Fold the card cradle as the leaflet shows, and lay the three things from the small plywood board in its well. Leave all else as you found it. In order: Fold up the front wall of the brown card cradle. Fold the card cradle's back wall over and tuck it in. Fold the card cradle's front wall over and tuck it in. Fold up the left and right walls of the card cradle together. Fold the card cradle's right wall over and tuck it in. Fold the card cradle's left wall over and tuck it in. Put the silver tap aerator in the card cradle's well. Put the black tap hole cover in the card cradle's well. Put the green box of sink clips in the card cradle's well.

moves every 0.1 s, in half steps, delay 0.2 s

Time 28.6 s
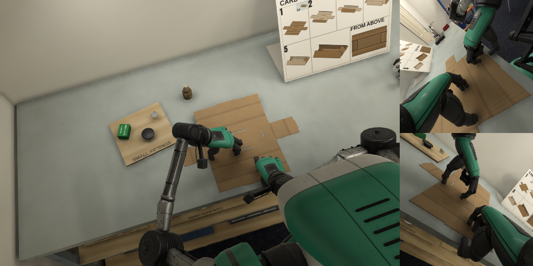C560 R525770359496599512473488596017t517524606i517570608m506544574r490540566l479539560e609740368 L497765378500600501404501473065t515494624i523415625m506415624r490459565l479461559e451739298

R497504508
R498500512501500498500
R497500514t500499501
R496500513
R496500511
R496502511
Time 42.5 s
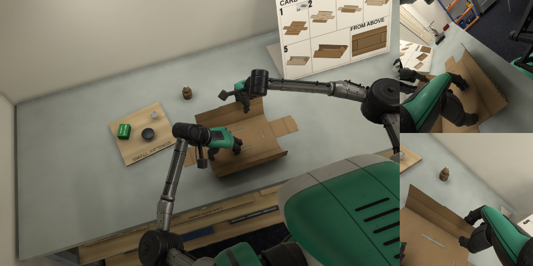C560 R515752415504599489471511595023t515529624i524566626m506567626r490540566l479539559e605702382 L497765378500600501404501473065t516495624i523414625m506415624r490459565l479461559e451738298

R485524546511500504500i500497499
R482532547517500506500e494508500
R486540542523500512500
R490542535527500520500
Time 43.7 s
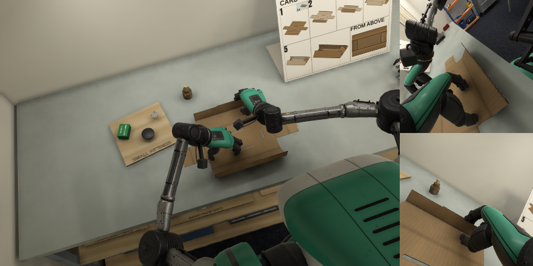C560 R513763423477592531473463589020t515534623i524570626m507568626r490540566l479539559e615713380 L497765378500600501404501473065t515495624i523414625m506415625r490459565l479461559e451739298

R504510474478502484500t500492502i498489498m500494499e488480504
R500510475470502477500t500494501i498488497m499492498
R497504482470500477500t500499500i499488497m499491498
R496496488473498480500t500502500i499487497m499489497
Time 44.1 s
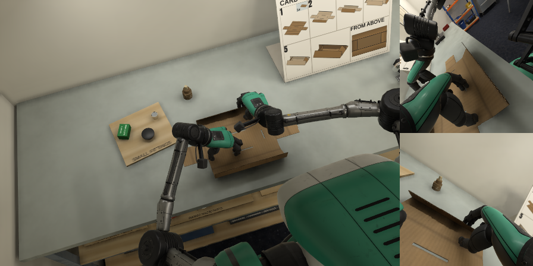C560 R515763418485596522473475593029t515526625i524569626m507571627r490540566l479539559e614710380 L497765378500600501404501473065t515495624i524415625m506415624r490459565l479461559e451738298

R491482501478498484500t500503499i499488497m500488496
R489470515483500488500m500491497 Lt500497500
R487456527483500488500i500497499m500494498
R487446532483500488500i500500499m500501500
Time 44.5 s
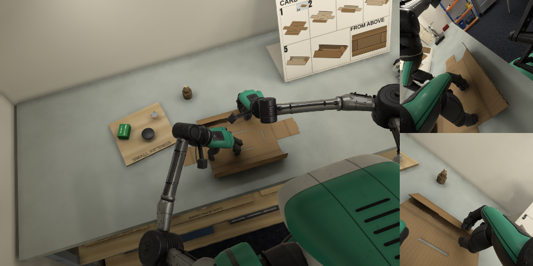C560 R515760418495600507471491595016t515528624i523558624m506560624r490540566l479539559e609706381 L497765378500600501404501474066t515495624i524415625m506414624r490459565l479461559e451738298

R487438532486498491500i500503500m500505501e473462504
R487440532489498494500i501506502m500506502
R482466555483500494500i501507502
R473502575473500493500
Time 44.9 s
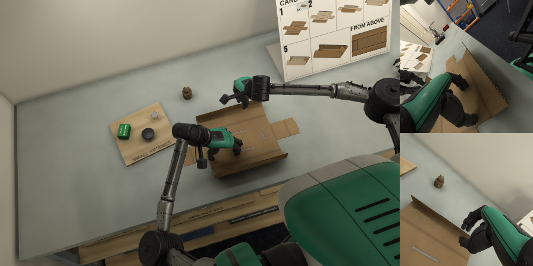C560 R513748423501600498471502596018t515528624i523560624m506563625r490540566l479539559e604700382 L497765378501600501404501473066t515495624i524415625m506414624r490459565l479461559e451739298

R474544571473500493500
R480562552479500495500
R490552528489500496500
hold
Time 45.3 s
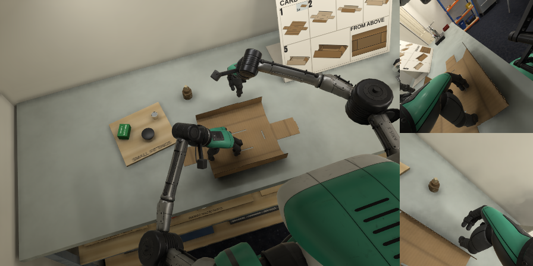C560 R510752434506598481472520594021t515528624i524565625m506565625r490540566l479539559e589701380 L497765378501600501404501474066t515495624i524415625m506414624r490459565l479461559e451739298

hold
hold
hold
R498506506
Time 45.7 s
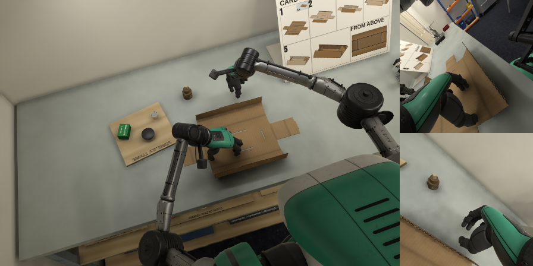C560 R509754435507598480472521594021t515528624i524565625m506565625r490540566l479539559e587702380 L497765378501600501404501473066t515495624i524415625m506414624r490459565l479461559e451739298

hold
hold
R498504506
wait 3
R501530509492504497500t500502500m500499499
R506554513484506497500t500506499i499498500m500497499r500500499l500501499
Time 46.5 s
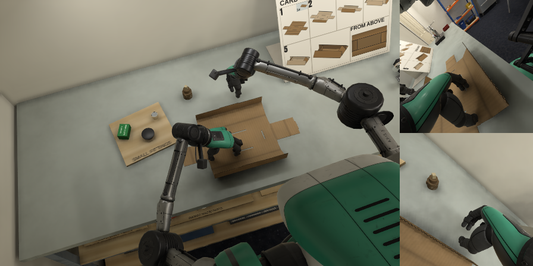C560 R509754436507598480472521594021t515528624i524565625m506565625r490540566l479539559e587702380 L497765378501600501404501473066t515495624i524415625m506414624r490459565l479461559e451739298

R507560504479504495500t500501500i500501500m500499500r500501500l500501500
R505542491481502494500t500504499i500499500m500498500r500500499
R503520478489500496500t500498501i500500501m500501501r500500501l500500501
R507502473e533496509
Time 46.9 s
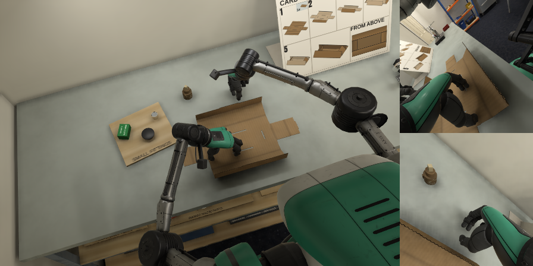C560 R511763436508595470475531592017t515532624i523564625m506563625r490540566l478540559e582706378 L497765378501600501404501474066t515495624i524415625m506414624r490459565l479461559e451739298

R510486470504500501500t500497501
R510476470508500501500
R510474465510500501500
R511474460510500501500t499493501
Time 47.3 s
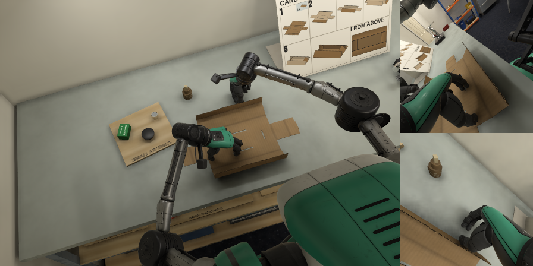C560 R513762430508595469475532592015t516534624i523564626m506564626r490540566l478539560e590705380 L497765378501600501404501474066t515495624i524415625m506414624r490459565l479461559e451739298

R513480456508500501500t499491502
R513488454506500500500t498489502
R514496452504500501500t498489502
R514500452502500501500t498489502
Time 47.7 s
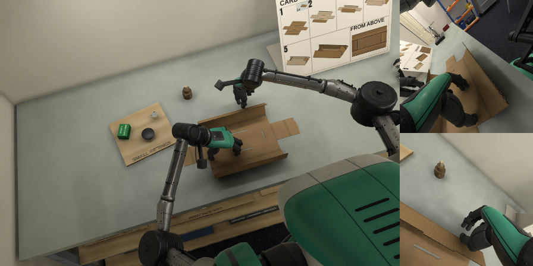C560 R515755420507597477475524594015t516534623i523564626m506564626r490540566l478539560e599703382 L497765378501600501404501474066t515495624i524415625m506414624r490459565l479461559e451739298

R513500454t498491502e529494501
R510498457503498499500t498492501
R510502465508500501500t499498500
R506504475514500503500
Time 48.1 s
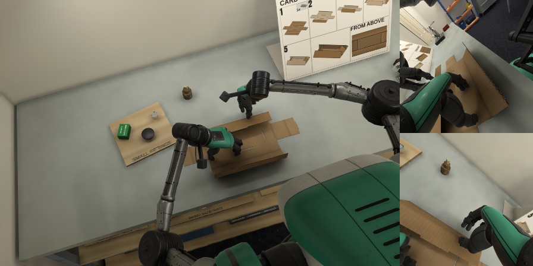C560 R518755411506597478475523594024t515525625i523564626m506564626r490540566l478539560e606702382 L497765378501600501404501473066t515495624i524415625m506414624r490459565l479461559e451739298

R504510480520500504500t501504499i500499499m500499499
R501514490525500506500t501505500
R498520499523500506500t501505500i500498499
R497524509520500504500m500498499
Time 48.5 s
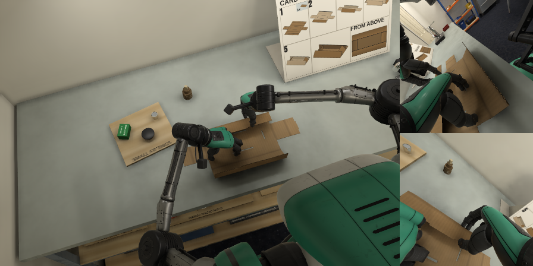C560 R519755406503599490474511596025t514525625i524566626m506566626r490540566l478539560e610703382 L497765378501600501404501474066t515495624i524415625m506414624r490459565l479461559e451739298

R496532513513500504500t501505498i500498499r500500499
R495536515509500503500t501510497i500496499m500497499r500500497l501500498
R497536509514500503500t501508498
R499532502521502505500t501508498m500497499r500500497l501500497
